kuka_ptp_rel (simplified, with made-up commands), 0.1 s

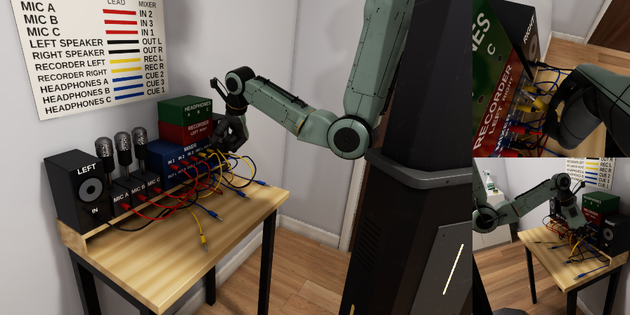R joints -37 -1 112 -10 -95 105, 460 273 165, 7 59 -80, 46 -73 -50, 0, tips 22 45 129, 25 64 131, 8 54 76, -14 52 67. Torso joints 789. Base. Camera -464 469 539, 88 -25 -39, -27 -96 2

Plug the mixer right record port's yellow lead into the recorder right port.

PTP_REL {A1 0.00, A2 0.12, A3 -0.29, A4 -0.01, A5 0.06, A6 0.21}
SET_thumb({thumb_x 0.0, thumb_y -1.0, thumb_z 1.0})
SET_index({index_x 0.0, index_y 1.0, index_z 1.0})
